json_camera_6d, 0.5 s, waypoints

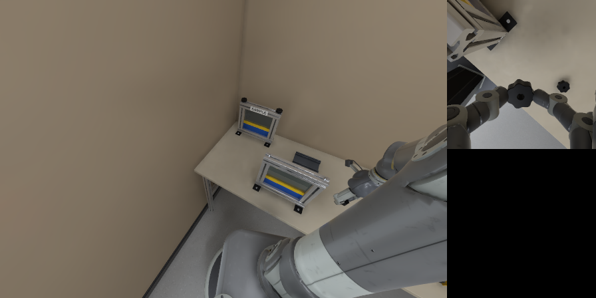R 505 209 617, 1 65 76, 98 -17 14, 31, tips 0 -29 175, 30 107 171, 0 25 177, -30 105 172. Base. Camera 821, 0 -65 -76
{"arm": {"position": [0.505, 0.209, 0.617], "rotation": [-0.220, -0.737, 0.639, 0.976, -0.171, 0.139], "gripper": 0.031, "thumb": [0.000, -0.029, 0.175], "index": [0.030, 0.107, 0.171], "middle": [0.000, 0.025, 0.177], "ring": [-0.030, 0.105, 0.172]}, "base": [0.000, 0.000, 0.000]}

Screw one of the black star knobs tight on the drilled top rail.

{"arm": {"position": [0.463, 0.120, 0.564], "rotation": [-0.248, -0.731, 0.635, 0.969, -0.186, 0.164], "gripper": 0.016, "thumb": [0.000, -0.008, 0.168], "index": [0.030, 0.108, 0.170], "middle": [0.000, -0.005, 0.164], "ring": [-0.030, 0.108, 0.170]}, "base": [0.000, 0.000, -0.001]}
